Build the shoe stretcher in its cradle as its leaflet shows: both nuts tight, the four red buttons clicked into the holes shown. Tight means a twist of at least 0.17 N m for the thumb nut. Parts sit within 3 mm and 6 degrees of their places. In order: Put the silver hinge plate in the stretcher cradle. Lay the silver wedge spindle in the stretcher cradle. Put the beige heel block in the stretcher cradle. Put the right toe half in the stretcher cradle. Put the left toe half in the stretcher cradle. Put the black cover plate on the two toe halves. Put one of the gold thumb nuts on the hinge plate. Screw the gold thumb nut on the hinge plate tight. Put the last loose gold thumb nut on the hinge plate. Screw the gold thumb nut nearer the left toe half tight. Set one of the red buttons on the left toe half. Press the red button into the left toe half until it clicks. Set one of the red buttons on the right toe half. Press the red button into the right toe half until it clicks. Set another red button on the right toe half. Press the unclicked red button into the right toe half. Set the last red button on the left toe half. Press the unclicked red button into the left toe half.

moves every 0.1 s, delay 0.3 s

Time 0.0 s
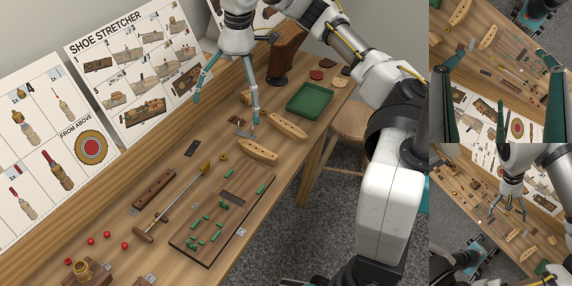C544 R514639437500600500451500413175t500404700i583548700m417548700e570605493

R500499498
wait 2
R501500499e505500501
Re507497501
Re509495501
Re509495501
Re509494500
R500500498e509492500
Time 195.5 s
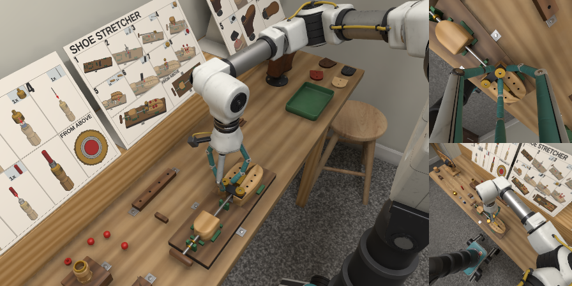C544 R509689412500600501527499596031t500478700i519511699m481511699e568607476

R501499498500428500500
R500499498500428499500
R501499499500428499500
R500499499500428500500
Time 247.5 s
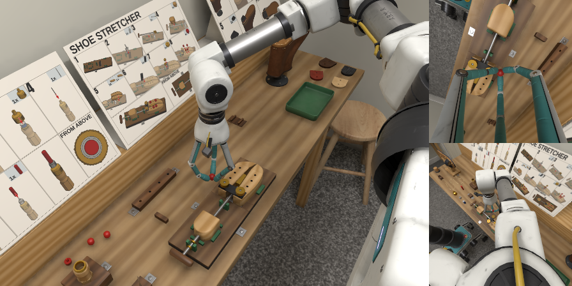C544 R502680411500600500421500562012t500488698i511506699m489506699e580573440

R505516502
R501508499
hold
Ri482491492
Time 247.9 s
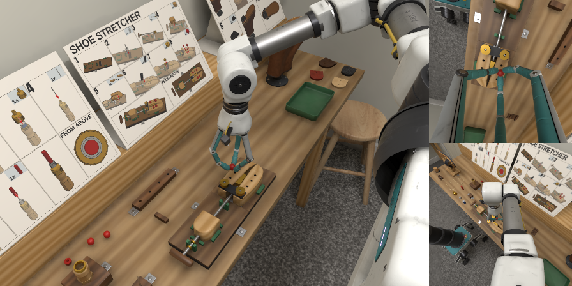C544 R514683420500600500433500574012t500488698i511506699m489506699e593575439

hold
hold
hold
hold
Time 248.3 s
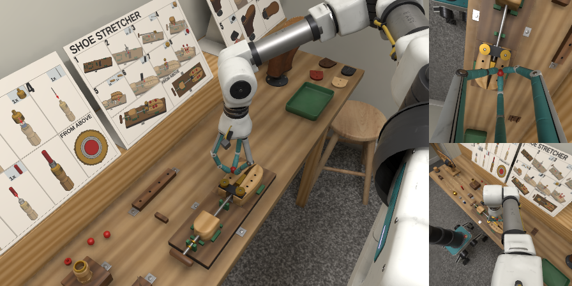C544 R515685420500600501434500575012t500488698i511506699m489506699e593575439

R499498498
hold
hold
hold
hold
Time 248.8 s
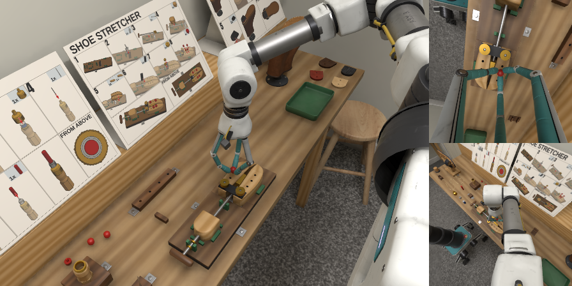C544 R514685420500600501434500575012t500488698i510506699m489506699e593575439

R498502498498500501500
R496505497496500501500
R496508497496500501500e496502500
R497508497497500500500e497500501
hold
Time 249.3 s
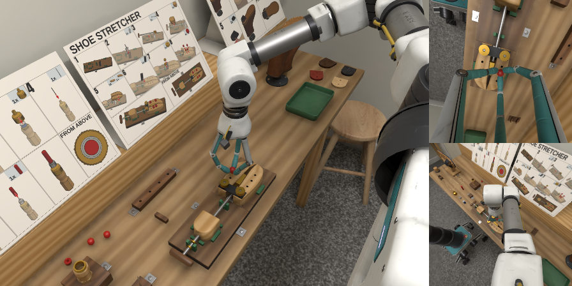C544 R514685420500600499434500575012t500488698i510506699m489506699e592575439

hold
R500499498
hold
hold
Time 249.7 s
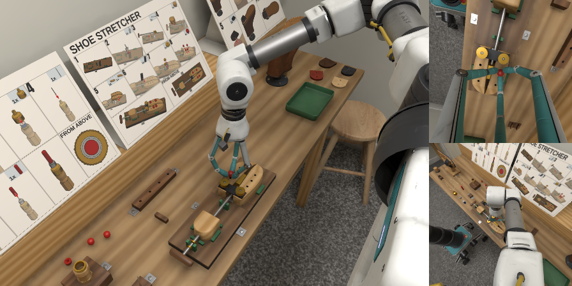C544 R513688419500600496434503575012t500488698i510506699m489506699e591576439

R500500498t500511497i483491493m518492493
R500502498
R500503498
R500503499
R500502499
hold
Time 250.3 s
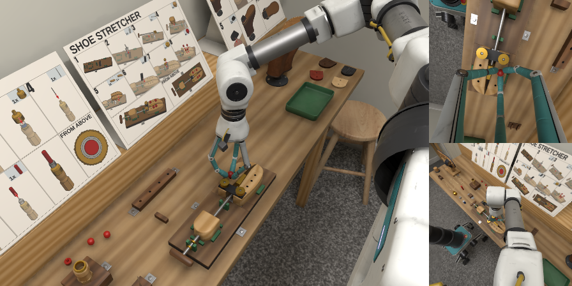C544 R513689419500600496434503575012t500488698i511506699m489506699e590576439

hold
hold
Rt500508497i487493495m513494495
Rt500503499i496498498m505498498
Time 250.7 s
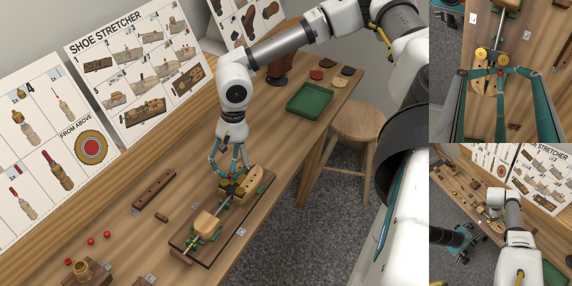C544 R513690419500600496434503575012t500488699i511506699m489506699e590576439

Rt500499500i501500500m499500500
Rt500499500i501501500m499501500
Rt500498500i501501500m499501500
Rt500498500i502501500m498501500
Rt500497500i503501500m497501500
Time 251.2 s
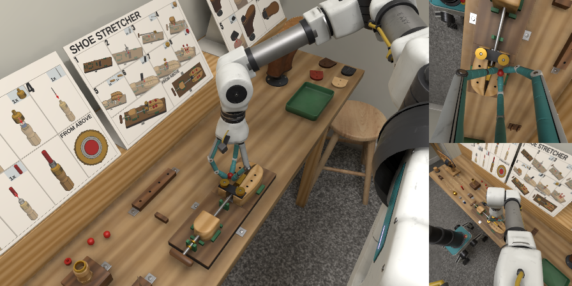C544 R513690419500600496434503575015t500487699i512507699m488507699e590576439

Ri503502500m497502500
Rt500497500
Rt500498501m499501500
Ri501500500
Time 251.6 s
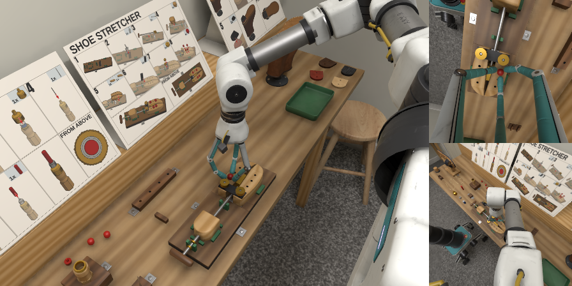C544 R513690419500600496434503575021t500484699i515508699m485508699e590576439

Ri501500500m499500500
hold
R501495498501500500500
R501492498502500500500t500499500
R500489498504500500500
R499488498504500500500
R499491498504500500500
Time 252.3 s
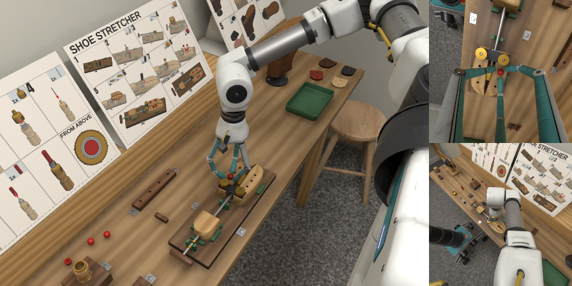C544 R513689419500600496434503575025t500481700i517509699m483509699e590576439

hold
hold
hold
Rt500503500i498499500m502499500
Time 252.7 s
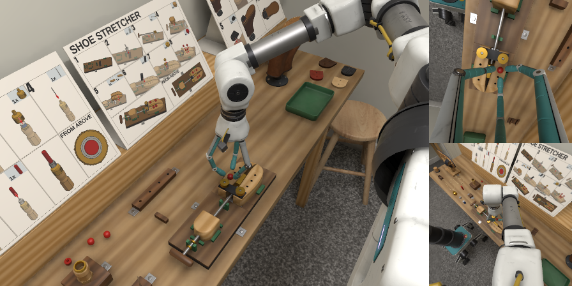C544 R513686419500600500434499575026t500480700i517509699m483509699e590575439

Rt500505500i493496500m507496500
R501499498t500505500i492495500m508495500
Rt500505500i496498500m504498500
Rt500505500i497498500m503499500
Rt500503499i496498499m504498499
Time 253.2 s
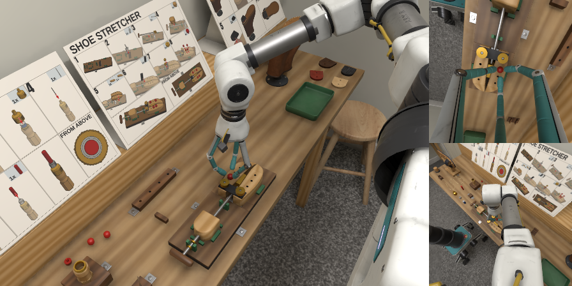C544 R513686419500600501434499575017t500484700i513507699m487507699e590575439

Rt500510496i486492494m514492494
Rt500503499i497499499m503498499
Rt500508498i492496497m508496497
Rt500497501i501501501m499501501
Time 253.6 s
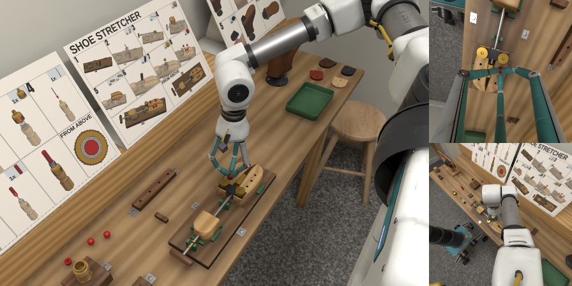C544 R513686419500600501434499575005t500490699i507504699m493504699e590575439

Rt500498502i503502502m497502502
R501502498
R501505498t500500501
R501507498
R500507498
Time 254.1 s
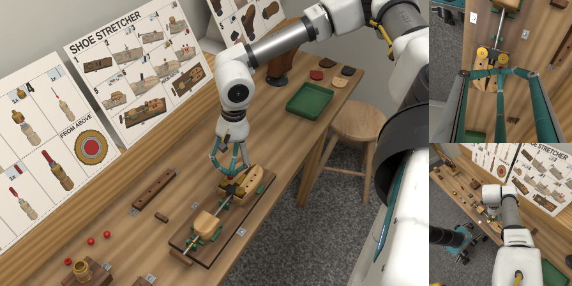C544 R513686419500600501434499575004t500491699i507504699m493504699e590575439

hold
R500503499
hold
hold
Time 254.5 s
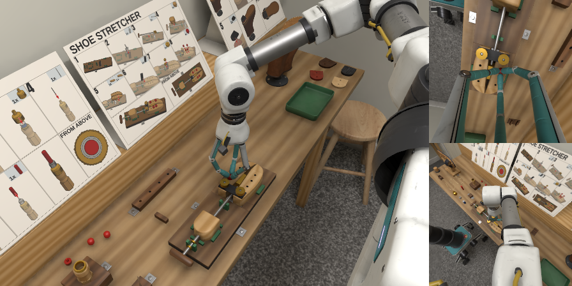C544 R513688419500600501434499575005t500491700i507504699m492504700e589575439

Ri502501500m501501500
Rt500500499
R501499499t500494499i507504500m496504500
R500493499t500487499i512507500m490508500
R500487499t500488500i510506500m488509500
R500482499t500495500i505503500m493504500
R501484498i500500501m499500500
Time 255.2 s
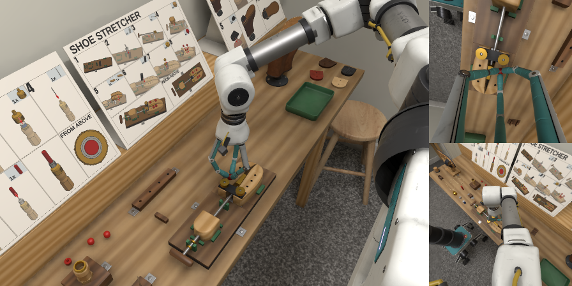C544 R513689419500600501434499575008t500489699i510505699m491504699e589576439

R500489498i499499500
Rm502498500
Rt500500501i499500500
hold
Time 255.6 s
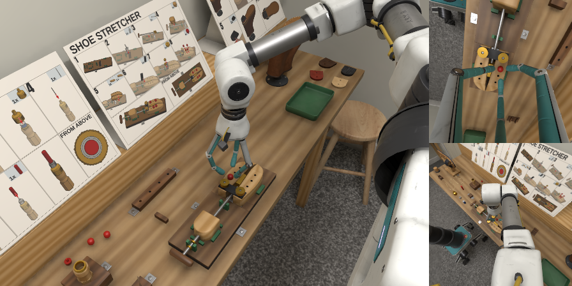C544 R513684419500600501434499575031t500479699i519511699m481512699e591575439

hold
R495494496500501500500
R487491492
R470493485500503500500e466495503
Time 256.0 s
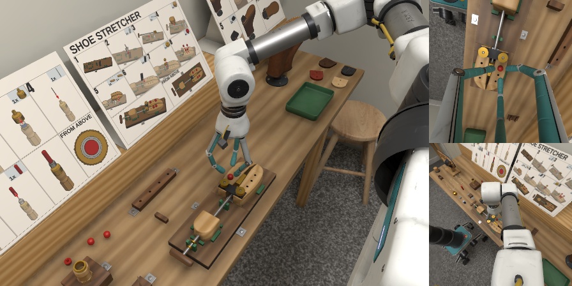C544 R513683419500600501434499575028t500479700i518510700m483510699e591574439

R455499478500504499500
R443505472500505499500
R437508469500506500500
R435509466500506501500
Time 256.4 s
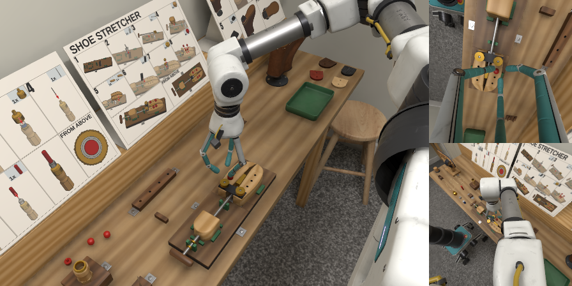C544 R507681416500600501435499576028t500479700i518510700m483510699e587574440

R434509465500506501500
R434508465500506501500e430509482
R434507466500506501500e433509478
R434506467500506501500e435508474
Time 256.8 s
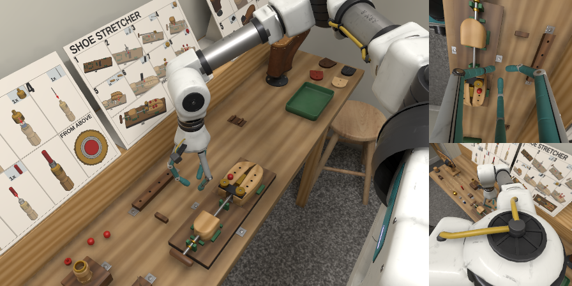C544 R489684407501600501440500580028t500479700i518510700m483510699e563574439

R434505466500506501500e440513471
R435506466500506501500e441515467
R436507465500507501500
R437508466501506501500
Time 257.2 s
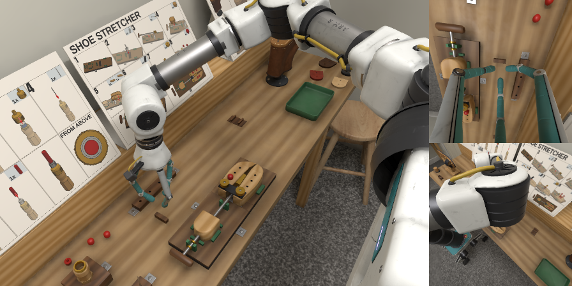C544 R467687396501600500445500584028t500479700i518510700m483510699e539577431

R442509467501506501500
R456511475
R473512483500503501500
R488509492
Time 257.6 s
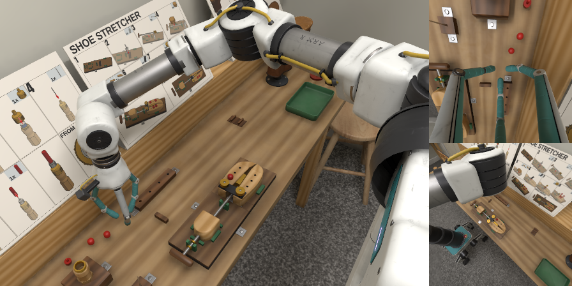C544 R442690383501600500452500588028t500479700i518510700m483510699e519582419

R496505497
hold
hold
hold
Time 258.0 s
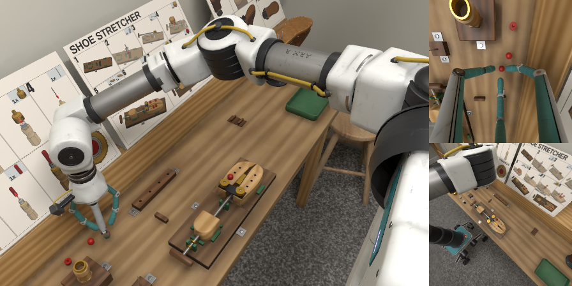C544 R433694378501600500455500590028t500479700i518510700m483510699e509587409

R501504500
R500509502
R500513502
R500513501
R501513500
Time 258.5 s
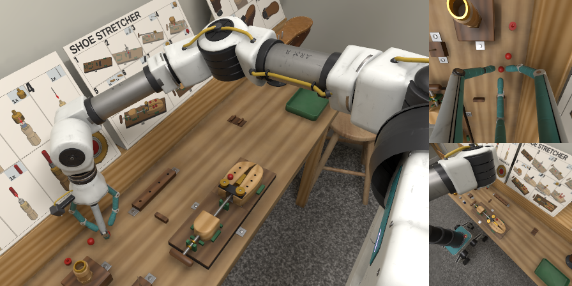C544 R433694378500600500455500590028t500479700i518510700m483510699e509587409

R501511500
R500507500
R500503499
hold
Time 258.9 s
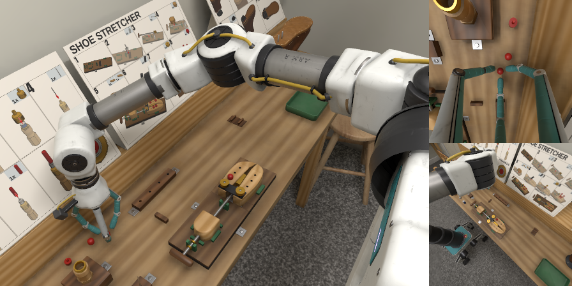C544 R433700379501600500455500590028t500479700i518510700m483510699e509590408

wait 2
Rt500506500i496497500m503498501
hold
Rt500506500i495497500m504498500
Rt500506500i495497500m505497500
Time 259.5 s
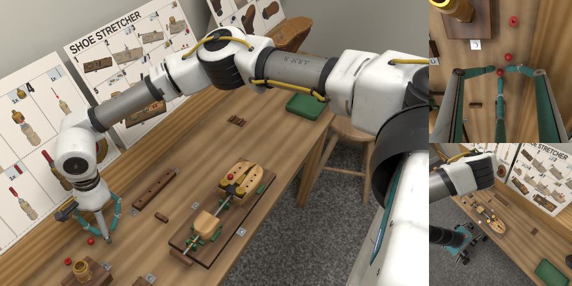C544 R433701379500600500455500590028t500479700i518510700m483510699e509592407

Rt500506500i495497500m505497500
Rt500502500i499500500m505497500
Rt500505498i493496497m507496497
Rt500510495i487492494m513493494
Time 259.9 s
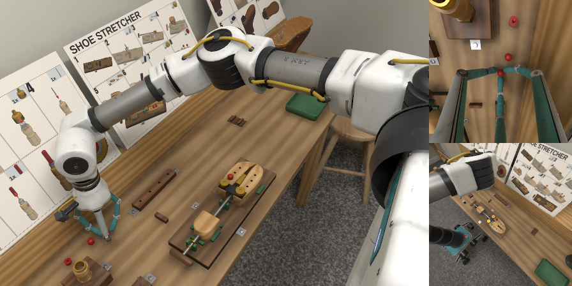C544 R433701379500600500455500590016t500487700i512507700m487508700e509592407

Rt500513495i484491493m515491493
hold
Ri484491493
Rm516491493
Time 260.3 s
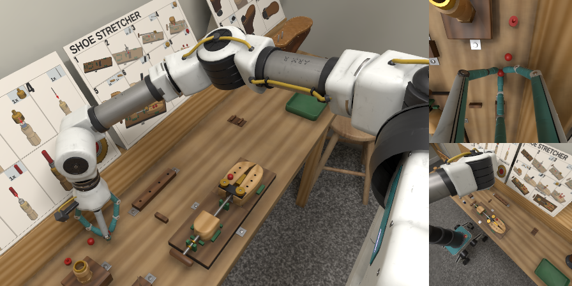C544 R433701379500600500455500590013t500488700i512507700m488507700e509592407

R501497499t500512496i483491493
R500487499m517491493
R503475500
R519467506i482490493
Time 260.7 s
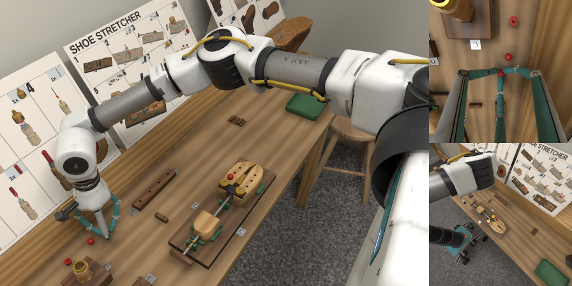C544 R433701379500600500455500590012t500489699i511506699m488507700e509592407

R539466514t500513495m517490492
R560472522
R571479527500500500500e558474546
R576484528e564479543
